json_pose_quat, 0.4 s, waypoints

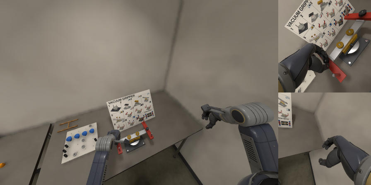R 393 -391 369, 0 0 -100, 92 -39 0, 44, tips 15 18 124, 24 76 125, 6 76 125, -10 40 66, -22 39 59. L 442 127 123, 0 0 -100, -100 4 0, 20, tips 15 -28 124, 24 -63 126, 6 -63 126, -10 -41 66, -21 -39 59. Base. Camera 119 -7 805, 79 -5 -61, -7 -100 0
{"right": {"position": [0.393, -0.391, 0.369], "rotation": [0.000, -0.834, -0.552, -0.001], "gripper": 0.044, "thumb": [0.015, 0.018, 0.124], "index": [0.024, 0.076, 0.125], "middle": [0.006, 0.076, 0.125], "ring": [-0.010, 0.040, 0.066], "little": [-0.022, 0.039, 0.059]}, "left": {"position": [0.442, 0.127, 0.123], "rotation": [0.002, -0.693, 0.721, 0.001], "gripper": 0.020, "thumb": [0.015, -0.028, 0.124], "index": [0.024, -0.063, 0.126], "middle": [0.006, -0.063, 0.126], "ring": [-0.010, -0.041, 0.066], "little": [-0.021, -0.039, 0.059]}, "base": [0.000, 0.000, 0.000]}

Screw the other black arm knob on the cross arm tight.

{"right": {"rotation": [0.000, -0.834, -0.552, 0.000], "middle": [0.006, 0.077, 0.125], "little": [-0.021, 0.039, 0.059]}, "left": {"position": [0.442, 0.127, 0.122], "rotation": [0.001, -0.693, 0.721, 0.002], "gripper": 0.000, "thumb": [0.020, -0.068, 0.105], "index": [0.021, -0.043, 0.117], "middle": [0.005, -0.044, 0.115], "ring": [-0.010, -0.041, 0.061], "little": [-0.020, -0.039, 0.056]}}
